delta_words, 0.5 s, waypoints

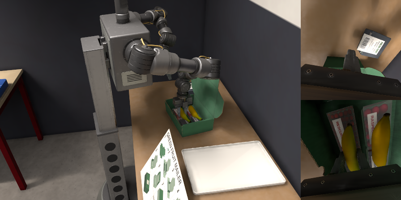R 145 1001 1351, 0 100 0, 96 0 29, 32. L 84 883 1610, 20 98 6, 94 -20 27, 0. Base. Camera 1835, -3 55 84, 100 5 0

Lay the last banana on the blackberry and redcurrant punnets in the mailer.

R left 1 down 5 tipaway 0 open 24 L right 7 up 21 near 6 tipnear 1 tipleft 1 B500500500
